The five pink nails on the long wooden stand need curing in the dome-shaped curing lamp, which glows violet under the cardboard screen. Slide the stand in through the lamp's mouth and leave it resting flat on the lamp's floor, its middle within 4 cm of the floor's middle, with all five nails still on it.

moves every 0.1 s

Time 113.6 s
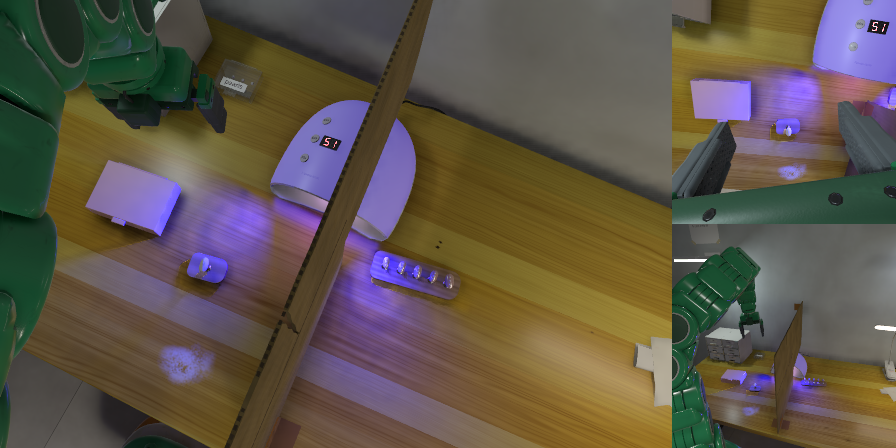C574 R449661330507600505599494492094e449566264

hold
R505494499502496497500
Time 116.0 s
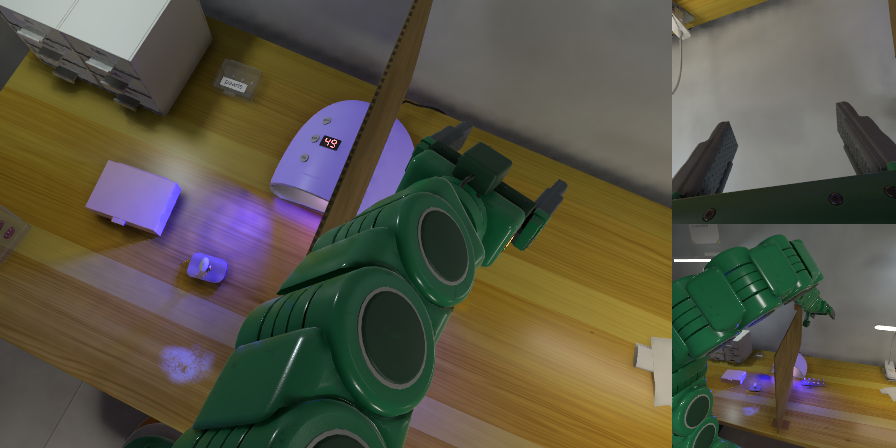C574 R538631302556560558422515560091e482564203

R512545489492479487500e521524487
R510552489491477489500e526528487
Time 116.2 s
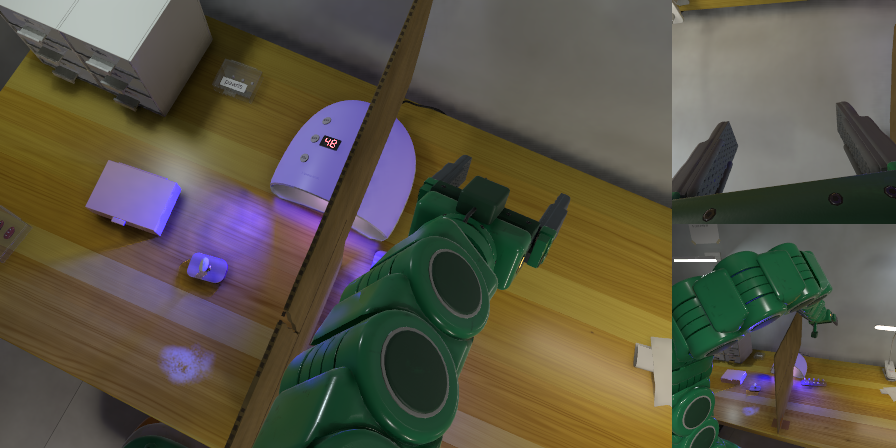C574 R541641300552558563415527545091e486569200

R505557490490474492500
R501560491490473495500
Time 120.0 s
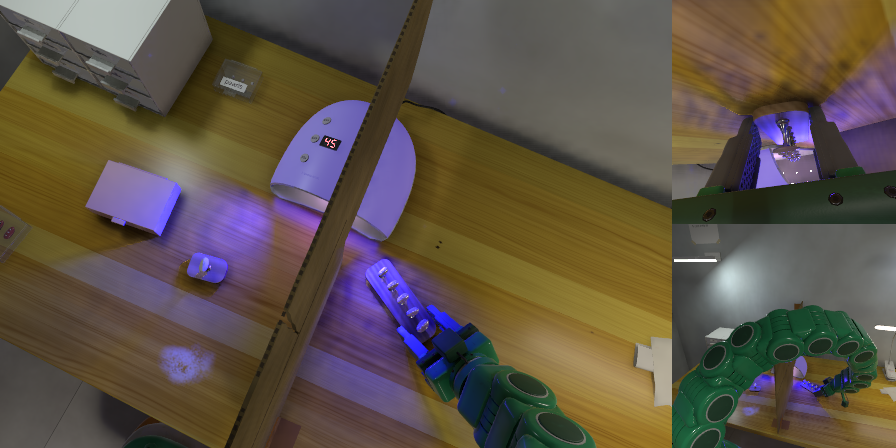C574 R526722276460571558418500443045e528617209

R500500500500500500490
R500497500500500500490
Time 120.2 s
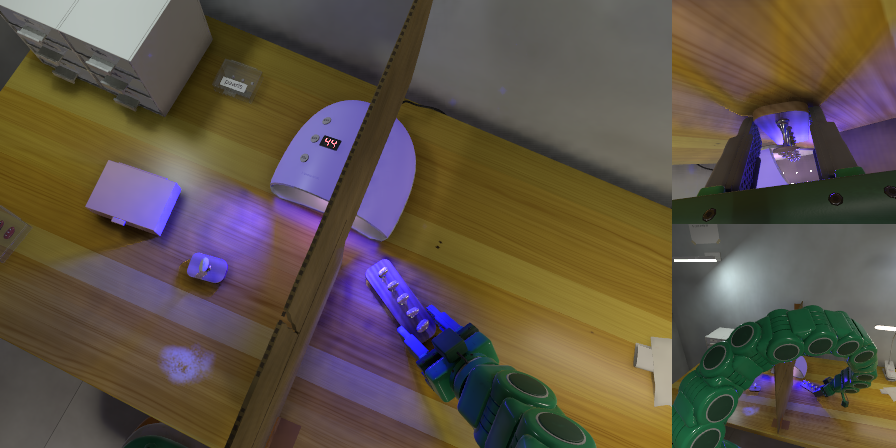C574 R526722276460571558418500443045e528617209

R500492500500500500490
R501485499
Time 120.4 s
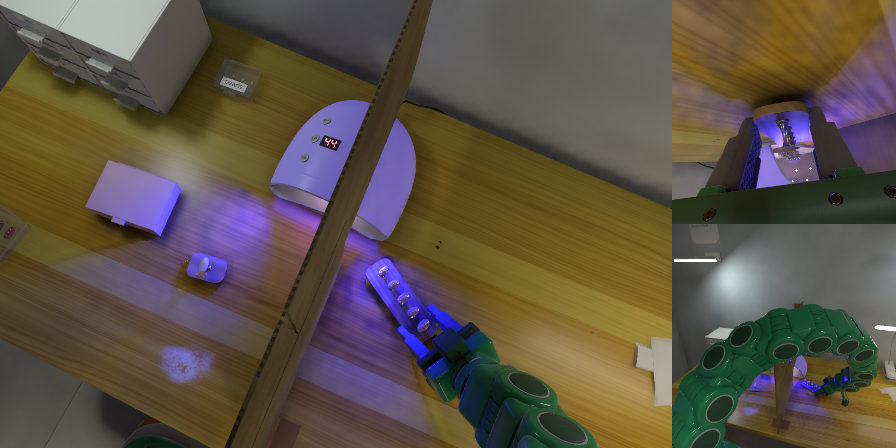C574 R526720276460571558418500443045e528616209

R502479497
R503479495
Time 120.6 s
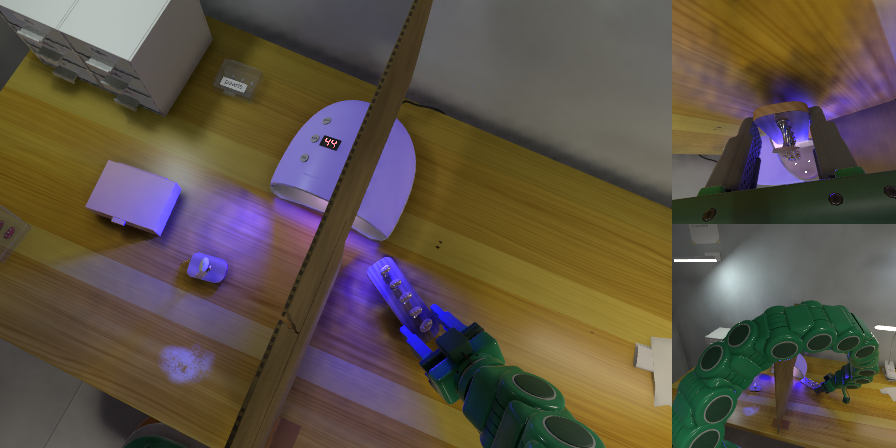C574 R527715275460571558418500443045e527612208

R505482493
R504489495
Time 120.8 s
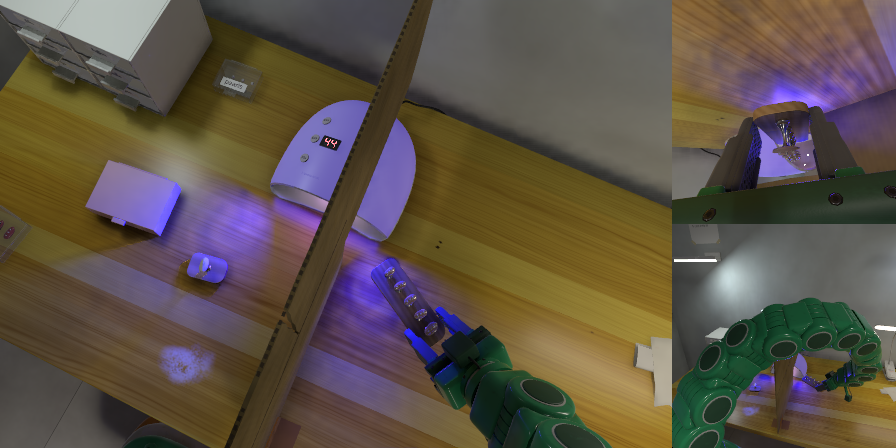C574 R528712274460571558418500443045e527609206

R501496498
hold
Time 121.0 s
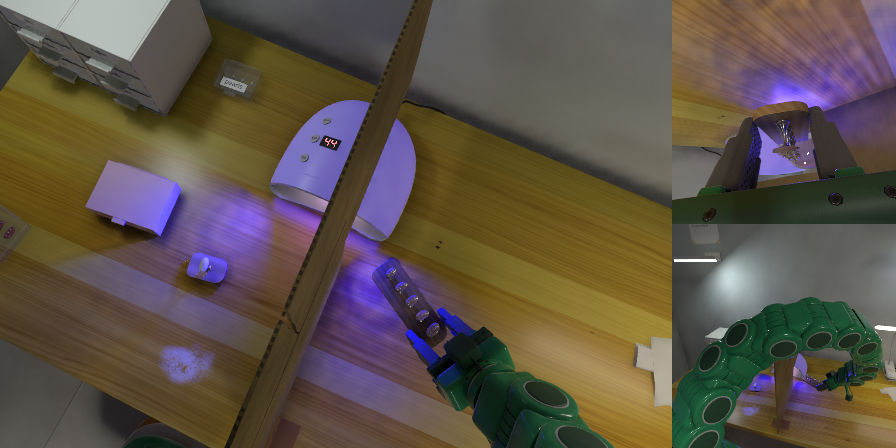C574 R528711273460571558418500443045e527608205

hold
R502491502
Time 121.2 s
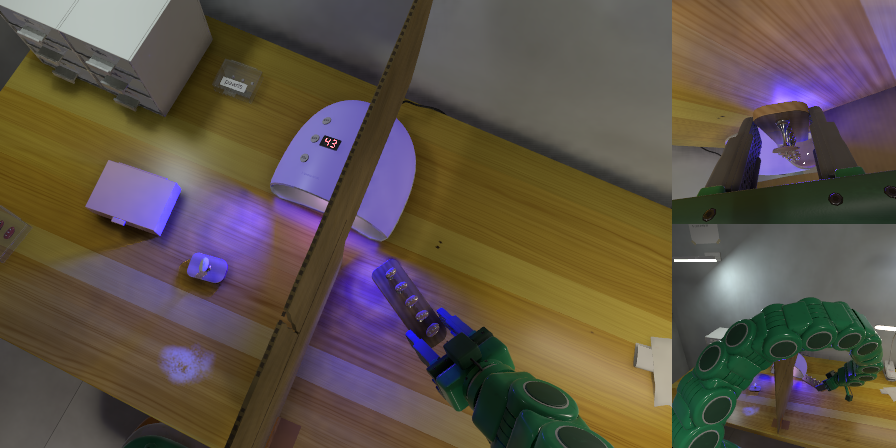C574 R528711273460571558418500443045e527608205

R504482504
R509475507e499482508
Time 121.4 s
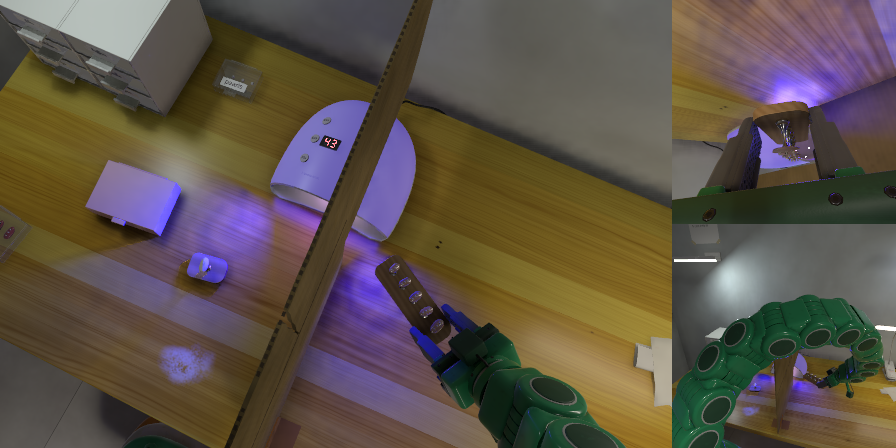C574 R529706275460571558418500443045e526606206

R514470511501500501500
R520466515
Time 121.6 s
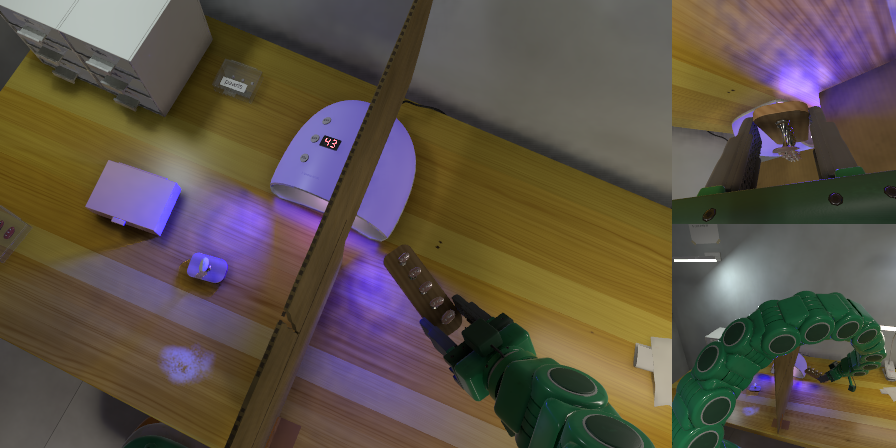C574 R533700277459571558418499443045e526601208

R525462519
R528458522501501500500
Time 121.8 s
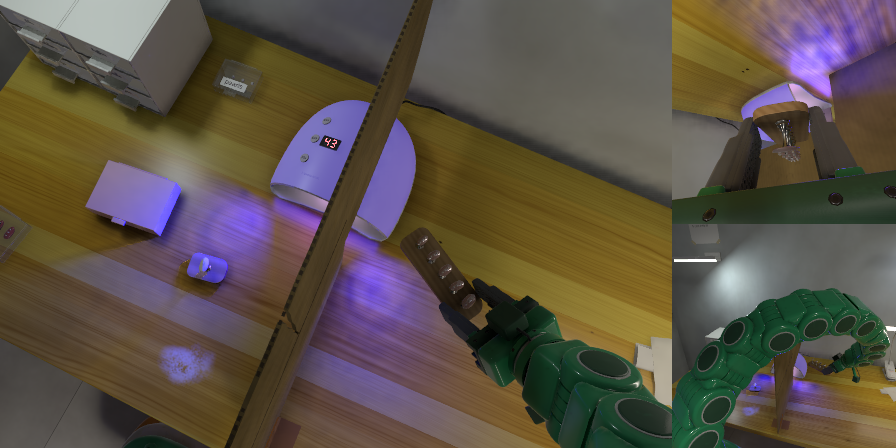C574 R539691281459571558418499443045e526597212

R530455524501502500500
R531454524501503500500
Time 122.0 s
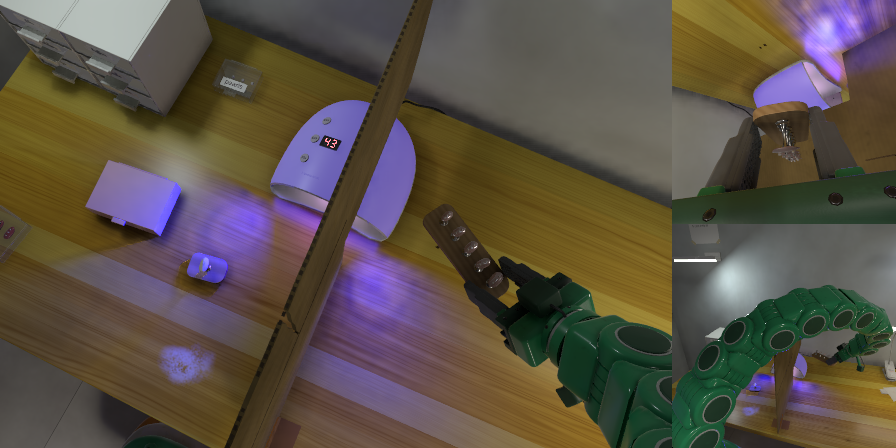C574 R546681287460571558417499444045e527594216

R530452523501504499500
R528452522500506499500
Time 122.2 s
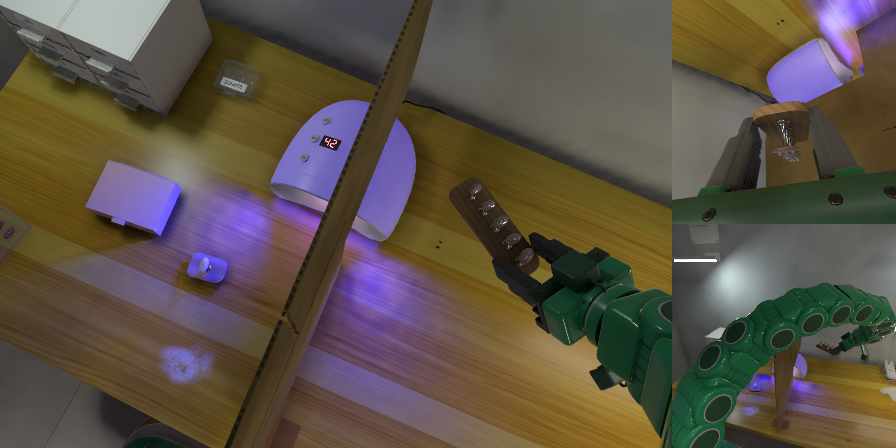C574 R550673290461571559416500446045e527590219

R527451521500507499500
R525448518499509499500
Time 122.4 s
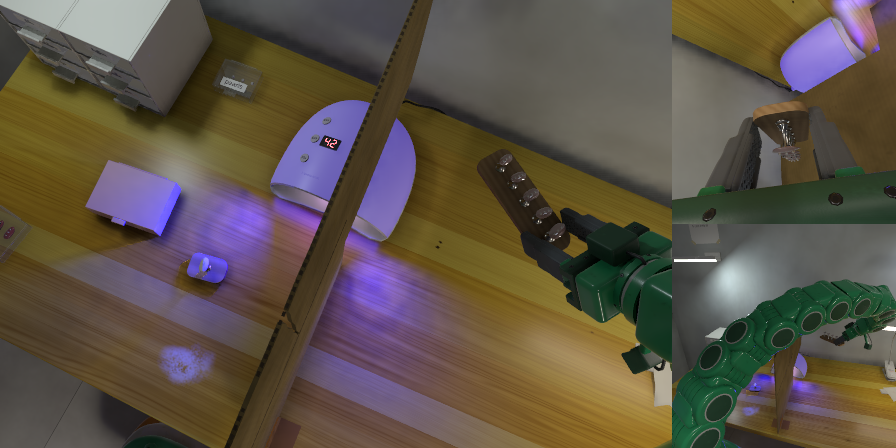C574 R556662295465572560414500450045e526587222

R522446516498511498500
R517444514497513498500
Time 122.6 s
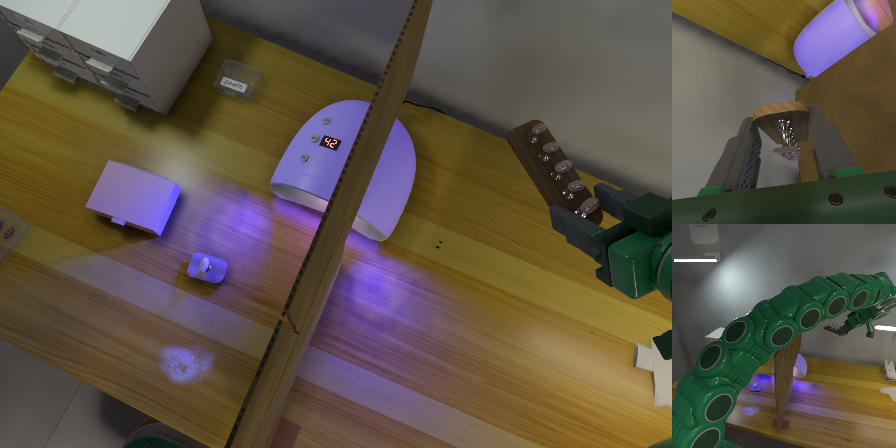C574 R562647299472574561409500459045e525582224

R513442512496515498500
R507443510496518498500
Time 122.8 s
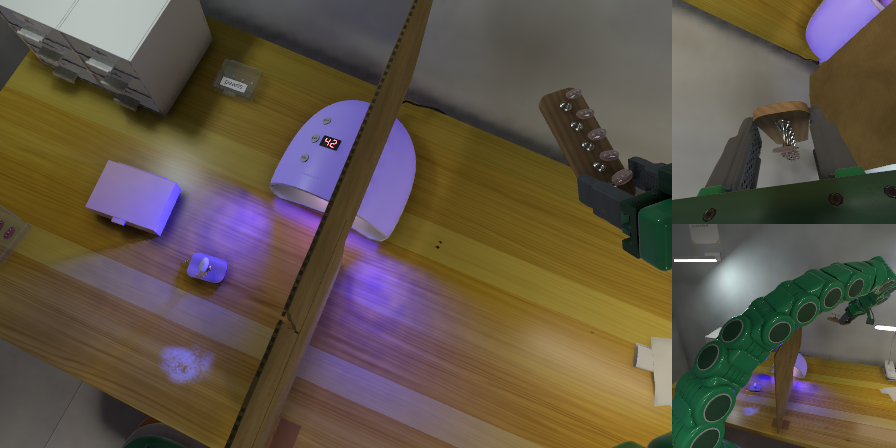C574 R565635302481577561405499470045e521575226

R502444509495521498500
R495446509495523499500
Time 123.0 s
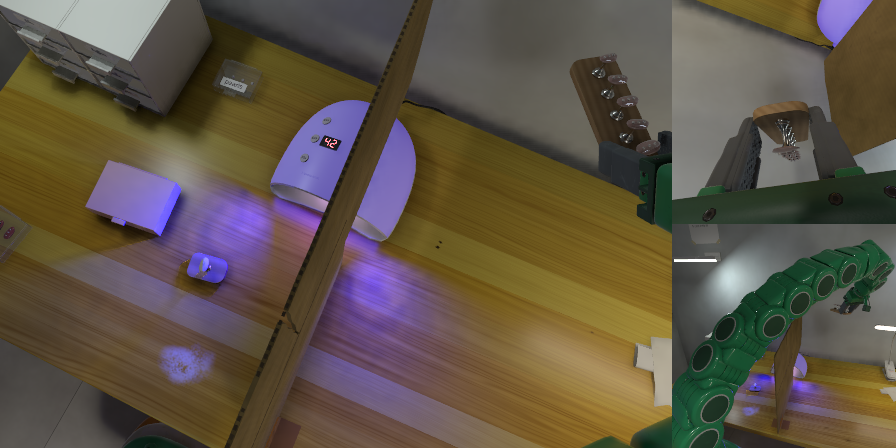C574 R565622304492580560401500487045e514566227

R489453510496524500500
R482461511497525500500
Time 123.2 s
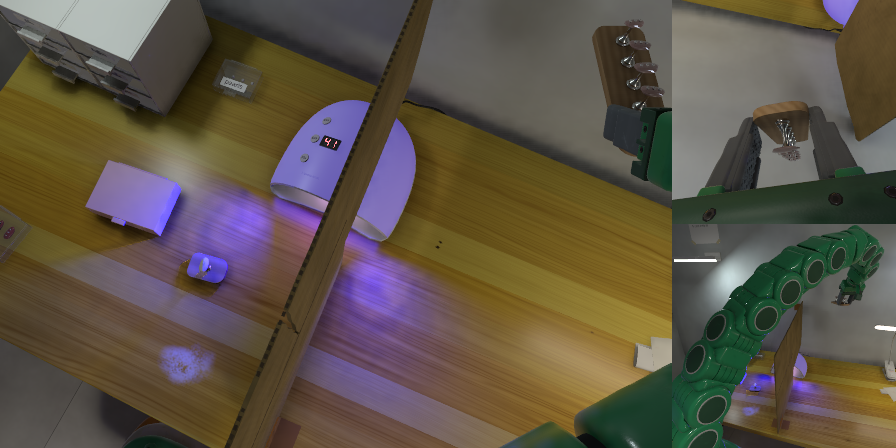C574 R563615305500581559400500501045e506557228

R478467512498525500500
R474474514499525500500
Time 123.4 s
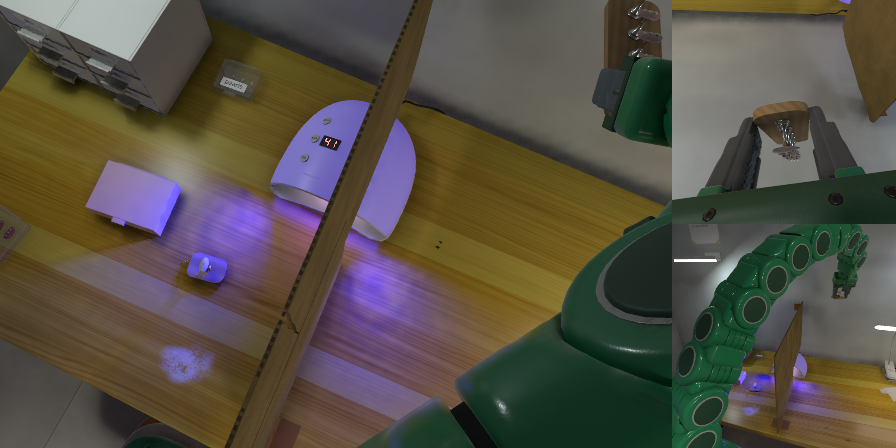C574 R556606309514582555403500525045e495549230

R468481515500525501500
R462485517501525500500
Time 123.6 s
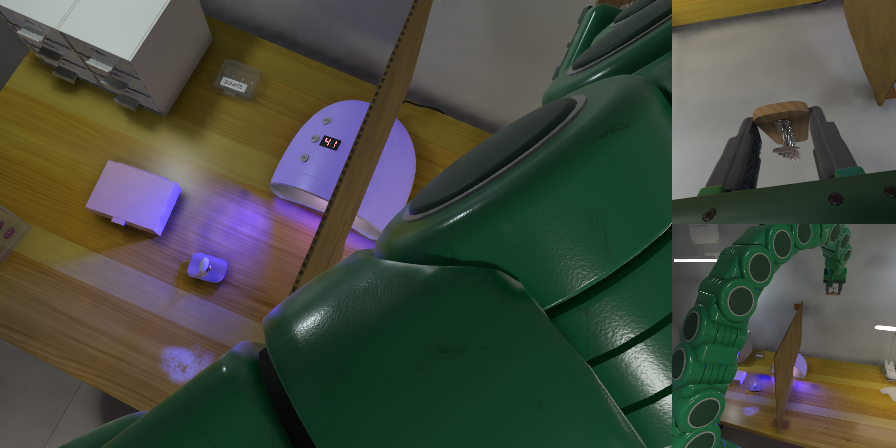C574 R549603312525582551410500544045e483543233

R457490518502524499500e433486526
R452495518502522499500
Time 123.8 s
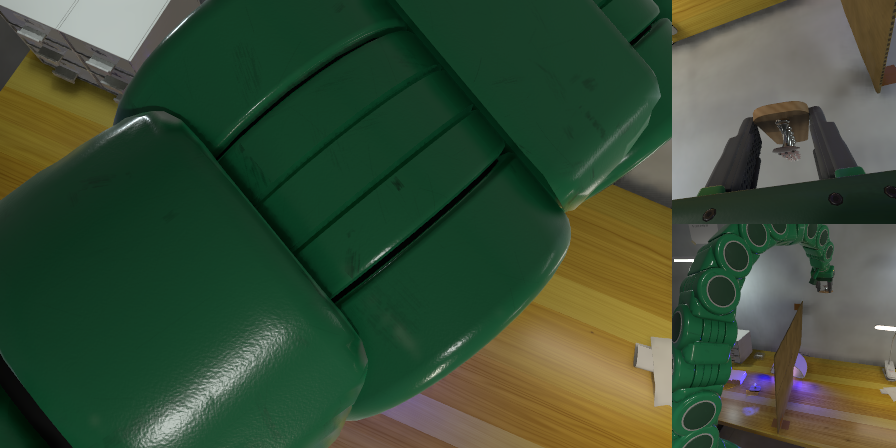C574 R540601316535581547420501559045e468540239

R449501518503521498500
R445503517504516497500
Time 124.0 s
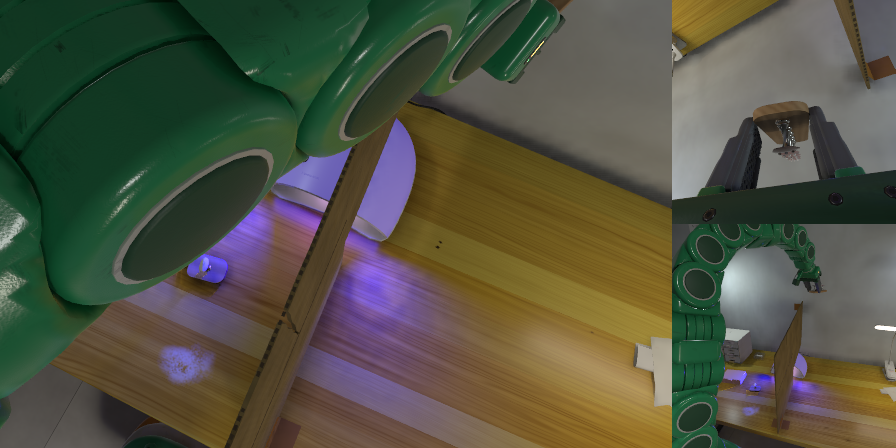C574 R531601320542579544427500569045e452540245

R445508515504512496500
R445510513505508495500
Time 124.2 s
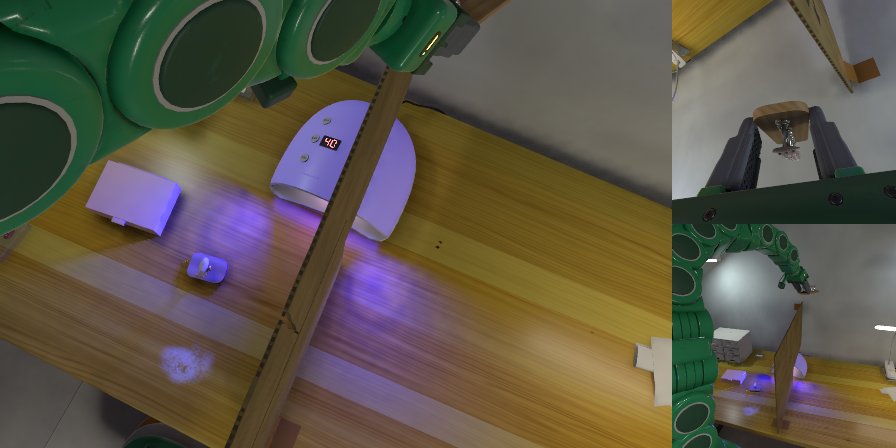C574 R516604324550575542435500576045e436541248

R445515511505504495500
R446518507504502495500
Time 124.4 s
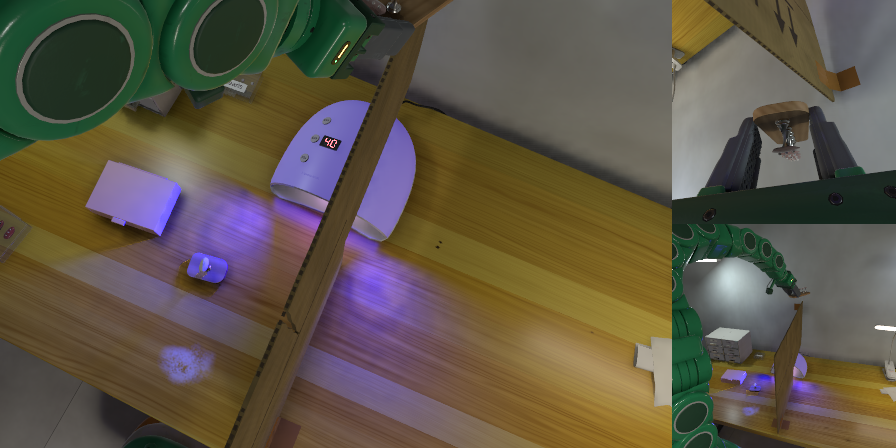C574 R507606325554572544437500578045e422544250

R447523504503501496500
R451530501503500497500
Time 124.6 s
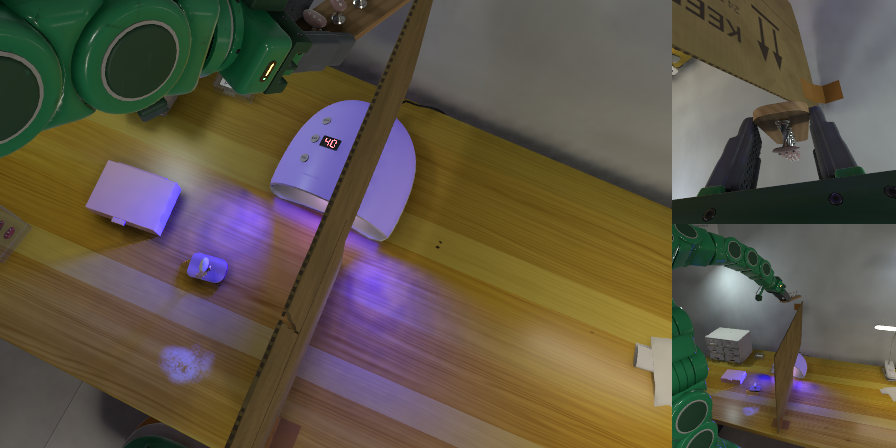C574 R492613326557568546438500578045e410548250

R454534497502500497500
R459539493
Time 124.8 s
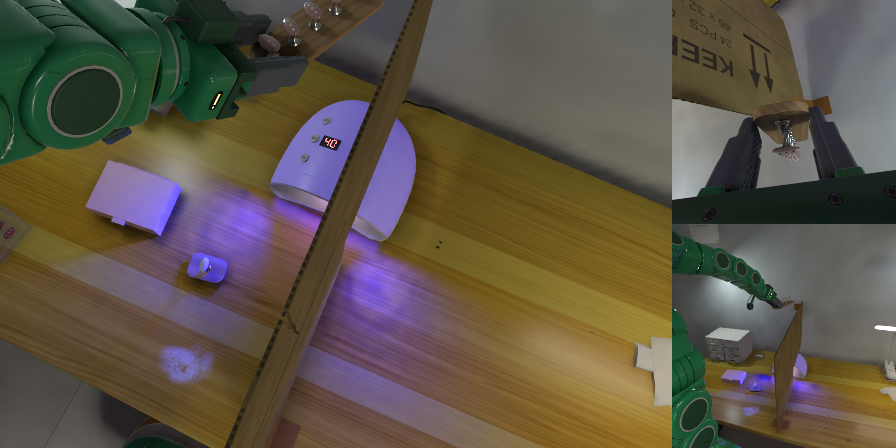C574 R485619326558566547437499578045e399553249

R464544489499501500500
R470549485498503502500
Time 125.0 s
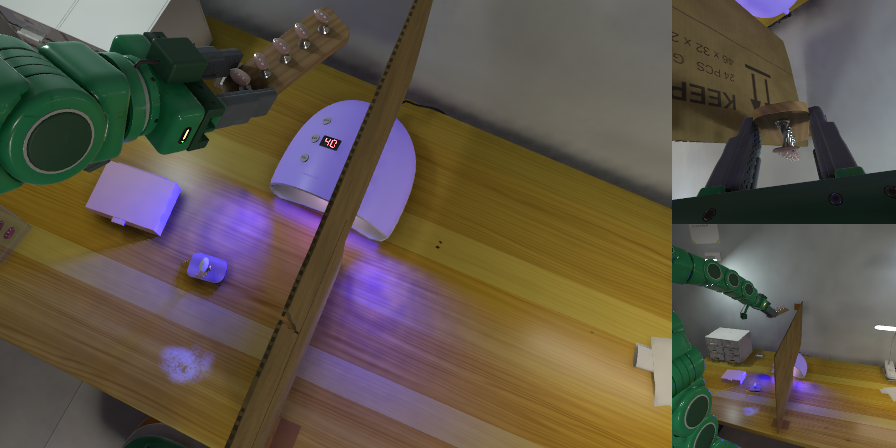C574 R477629323559566547438500578045e392558249

R475551483498504503500
R480554480497505504500
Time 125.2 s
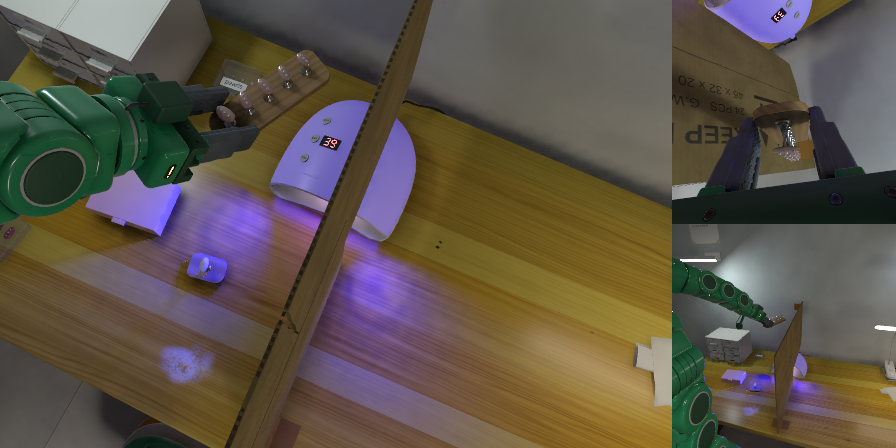C574 R471640319559568544440500580045e387563249

R483553480496505505500
R487555478495505506500
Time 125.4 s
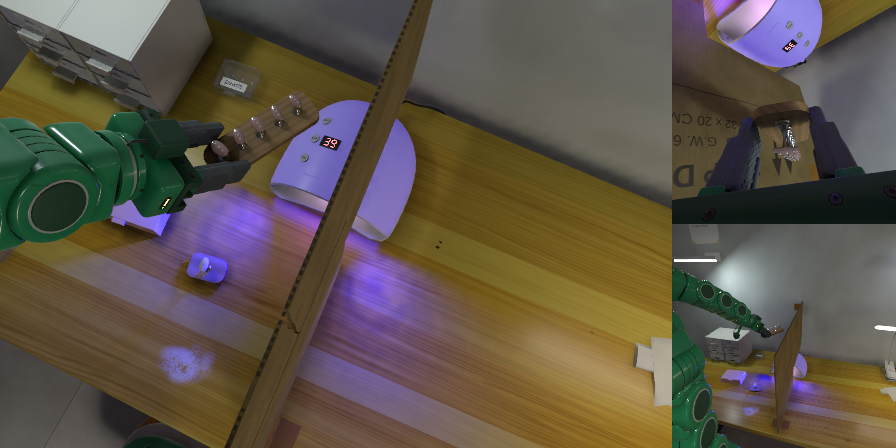C574 R468652315558570540443500582045e384568251

R489555478495505507500
R493555476495504507500
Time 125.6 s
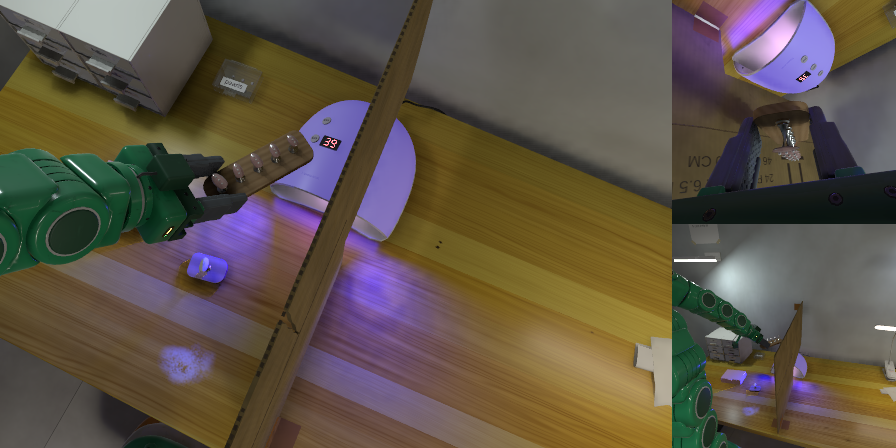C574 R465665310556575535447500585045e385572254

R495554476496503507500
R497556476495501508500
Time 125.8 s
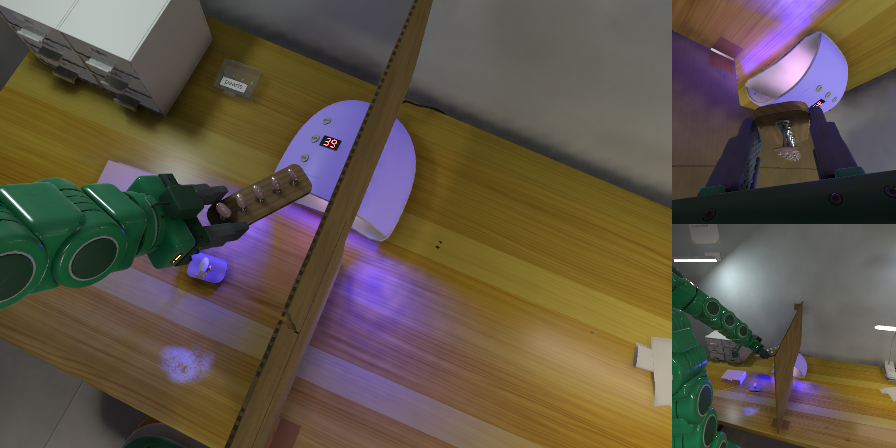C574 R464680303552579531449500586045e390575257

R502554476494498509500
R506544481494492508500
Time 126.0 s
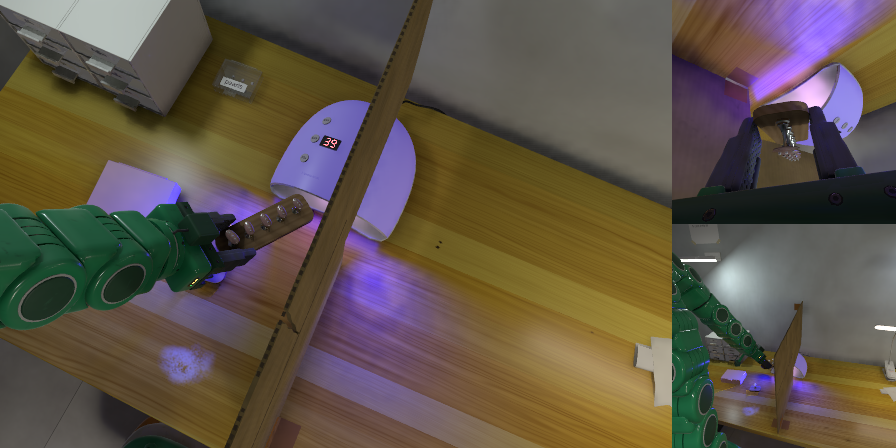C574 R464689299548583529447500585045e401576261

R509536486495487507500
R511528490496484506500
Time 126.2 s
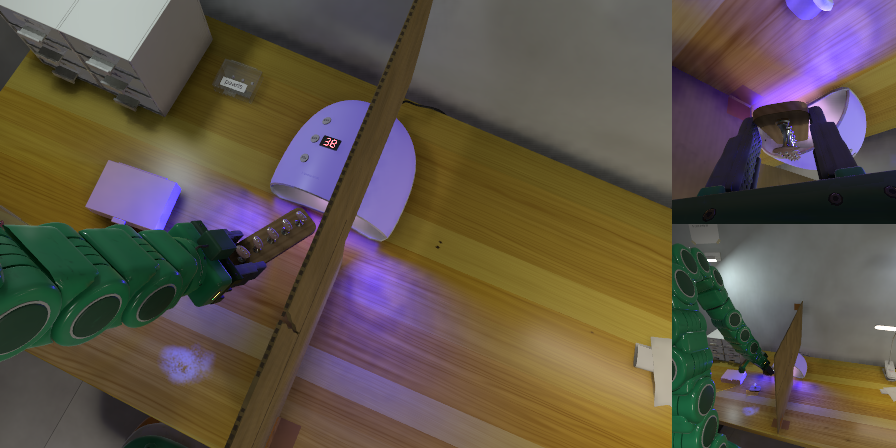C574 R466700296538587530437501578045e417576263

R513518496497482504500e566503493
R515511501498482503500e556503490
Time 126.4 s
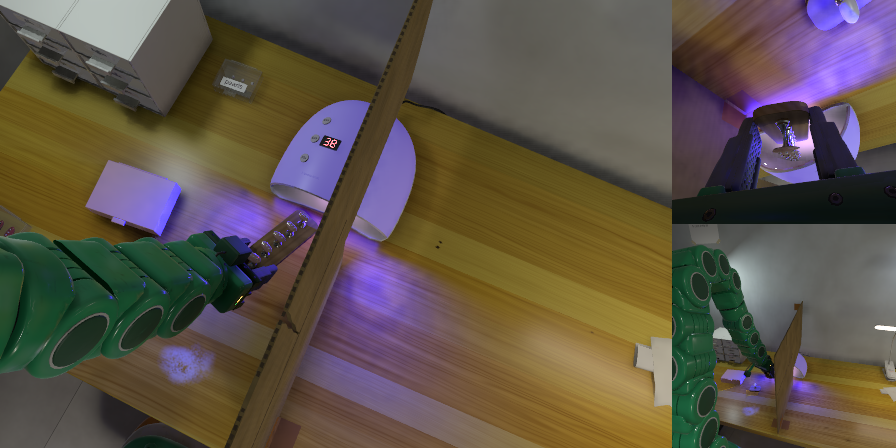C574 R469703295531589533427500568045e432577261

R515507505499483501500e548503491
R514506507499487500500
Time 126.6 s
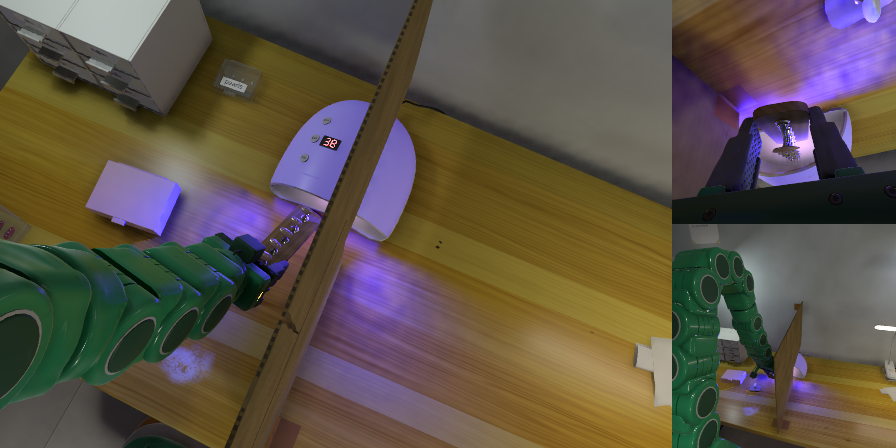C574 R472705297526590536419500559045e443578259

R512508509500491499500
R508507508502495499500
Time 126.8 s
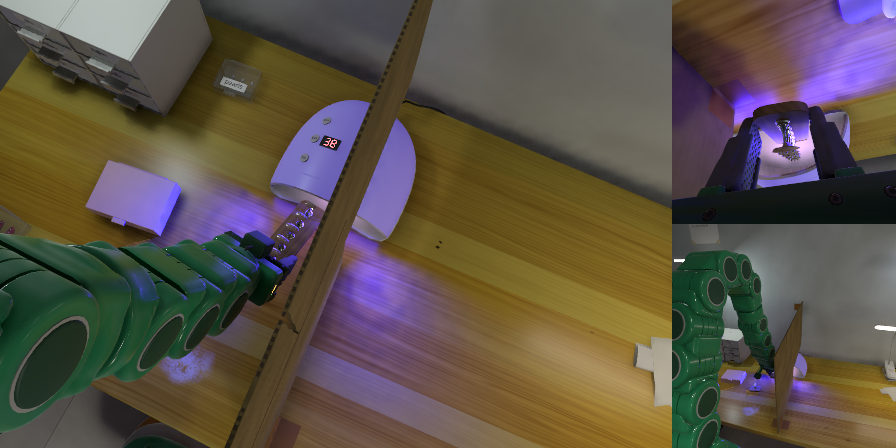C574 R474707299524590537416500554045e449580259

R504503504
hold
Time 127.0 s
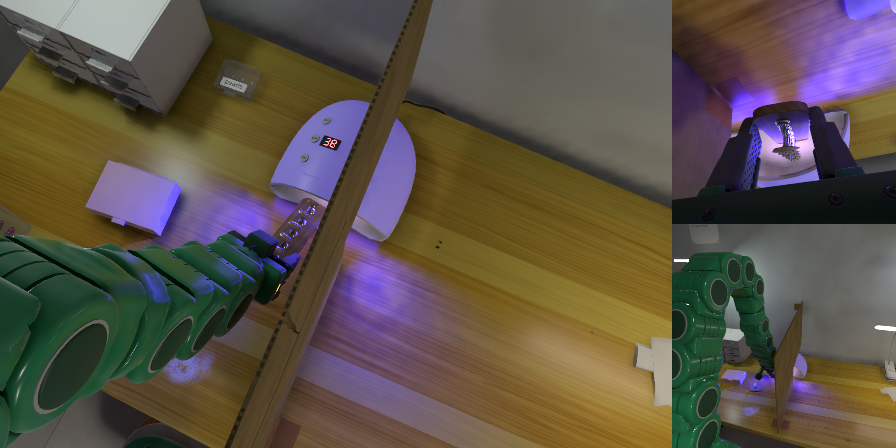C574 R475707299524589539415500553045e451581259

hold
hold
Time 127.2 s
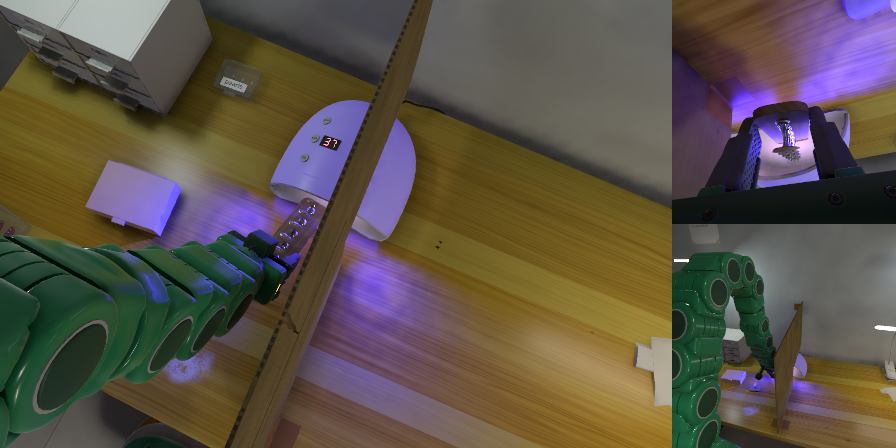C574 R475707299524589539415500553045e451581259

hold
R505501507501500499500
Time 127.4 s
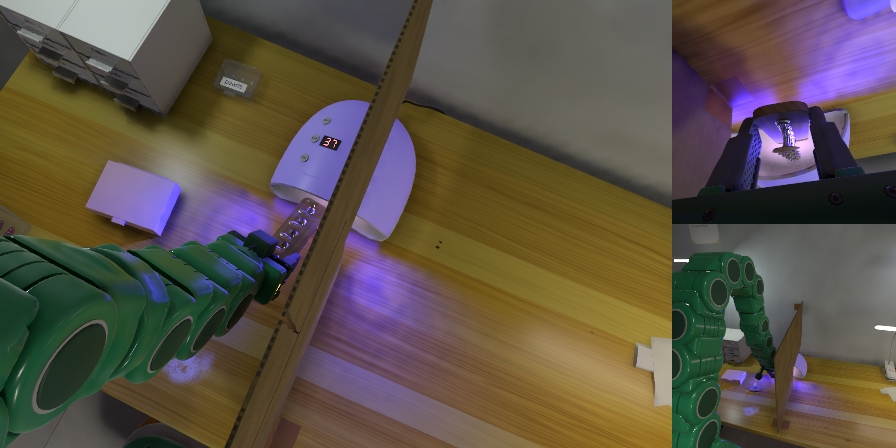C574 R475707300525589539415500553045e451581259

R510504515503500498500
R515508522505500497500
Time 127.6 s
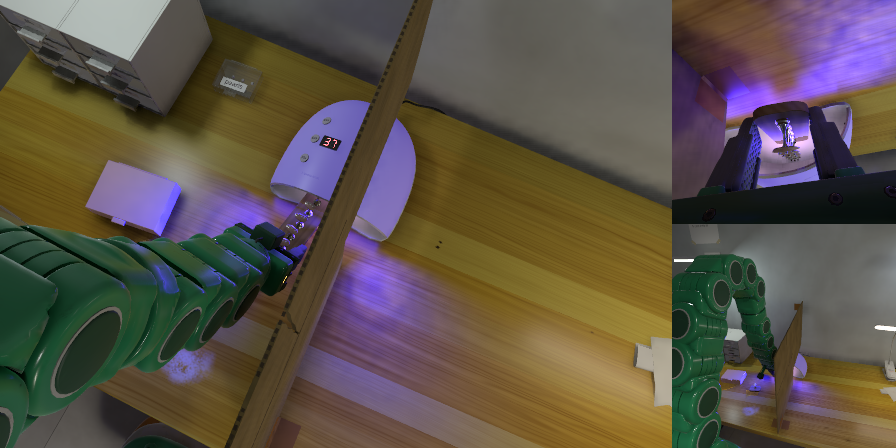C574 R478709304526587541415500553045e452583261

R518511526507500496500
R519514527509500494500
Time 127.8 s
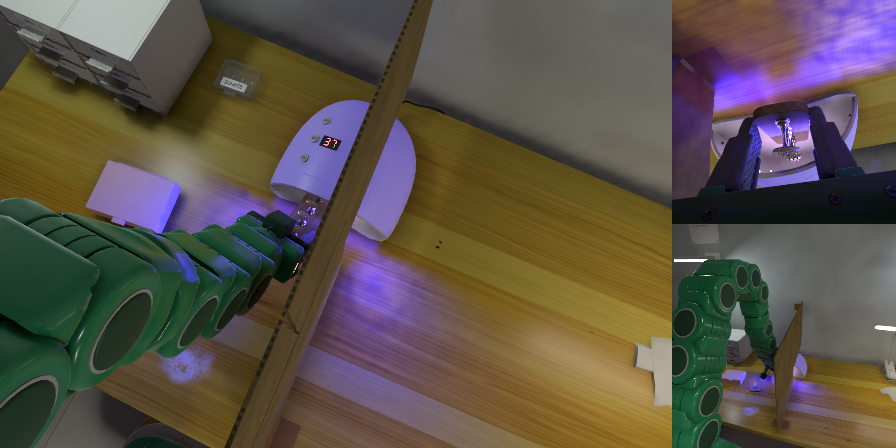C574 R481711308528585544415500553045e455587265

R519515527511500493500
R517516524511500493500
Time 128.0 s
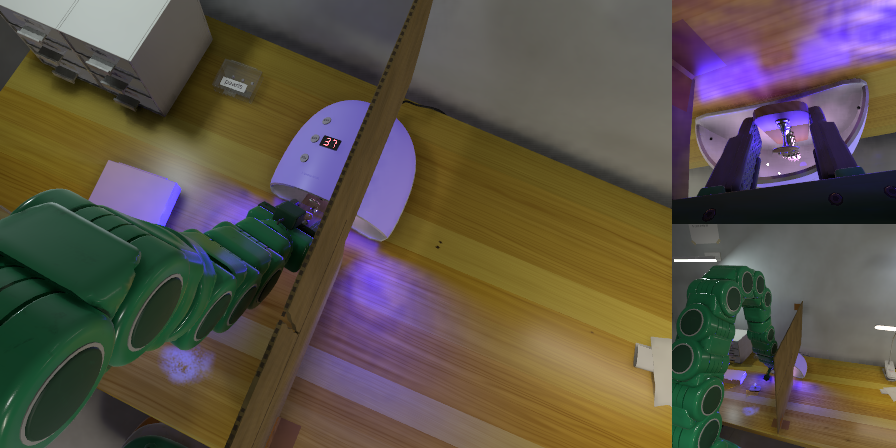C574 R487715316533579552415500553045e458593268

R515517520510500494500
R511514515508500495500
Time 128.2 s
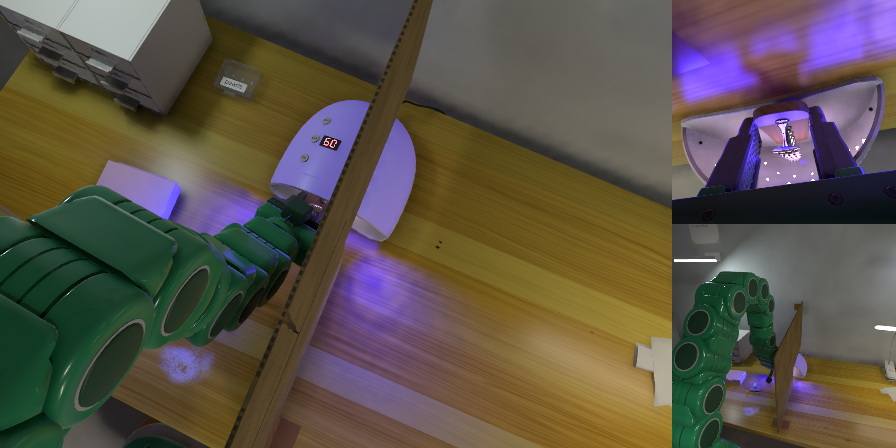C574 R490719320536574557415500553045e461600271

R507512509506500497500
R503507504
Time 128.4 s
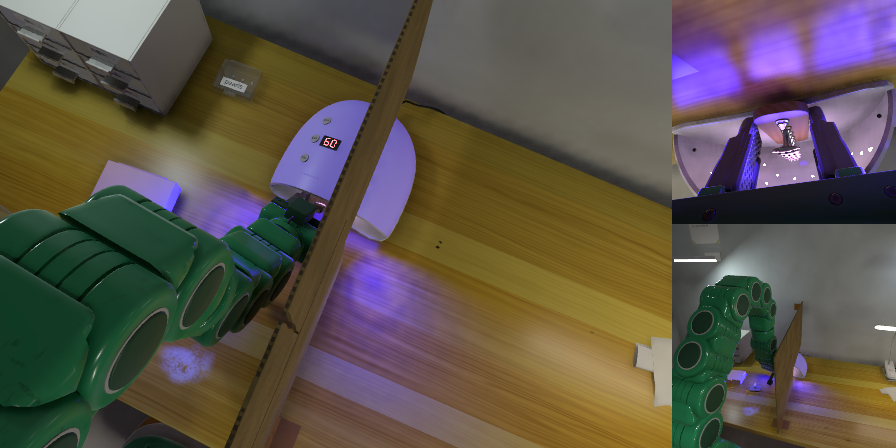C574 R491721322537571560415500553045e462605273

R501502501
hold
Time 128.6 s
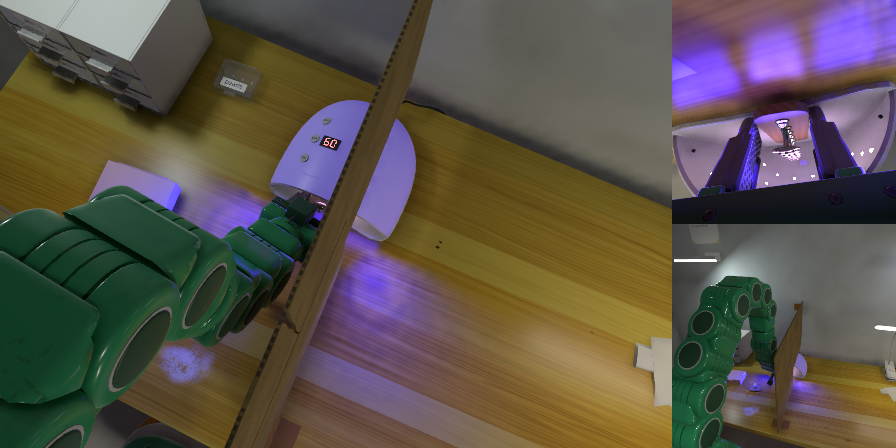C574 R491721322538571560415500553045e463606273

hold
R500501500500500500514
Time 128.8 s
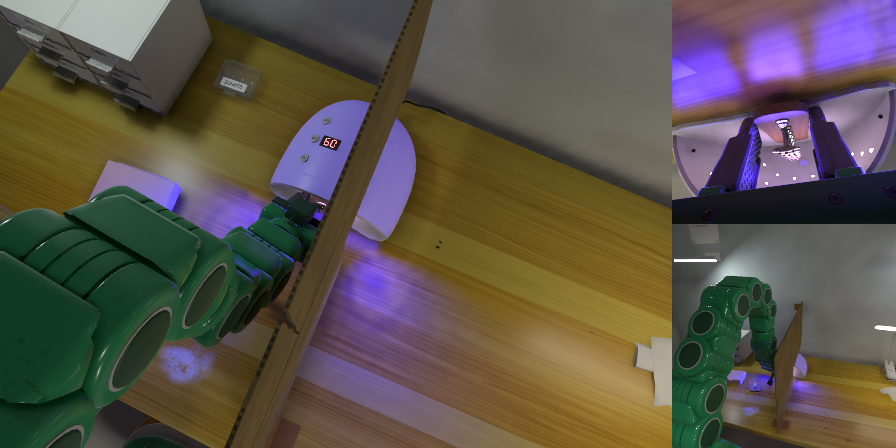C574 R491721322538571560415500553045e463606273

R500501499500500500510
hold
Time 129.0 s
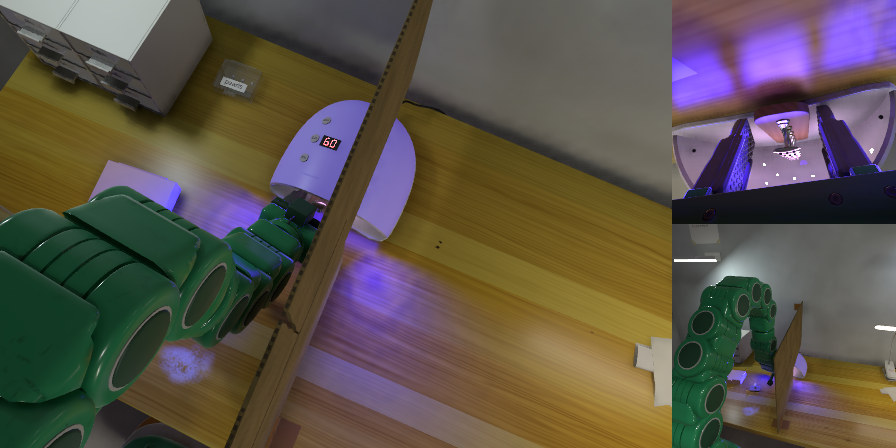C574 R491721322538571560415500553055e462606273

hold
R499500498
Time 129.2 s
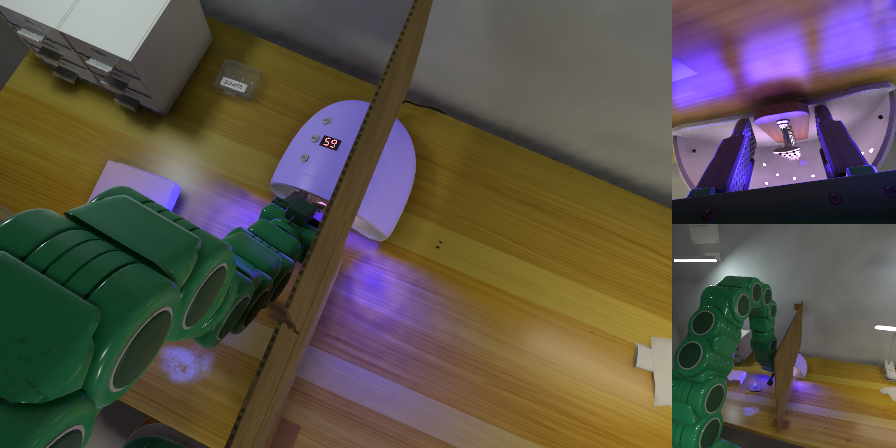C574 R491721322538571560415500553055e463606273

R496498493
R492495487499500501500
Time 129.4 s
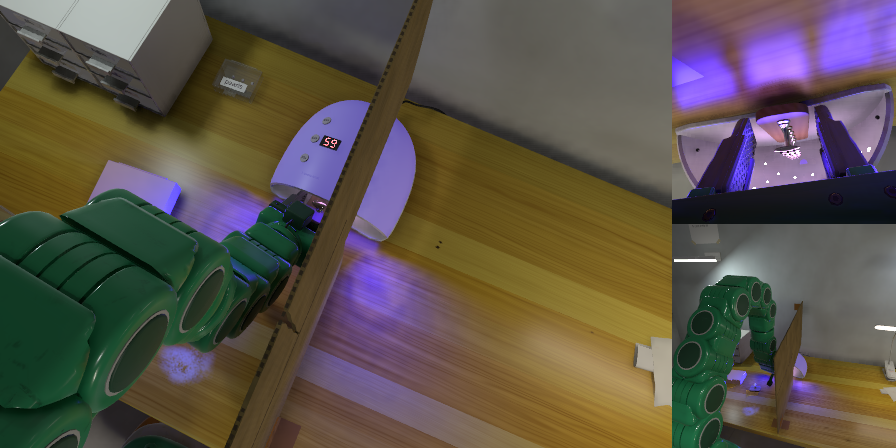C574 R490720320537571560415500553055e462605273

R489491482498500501500
R485486477495500503500
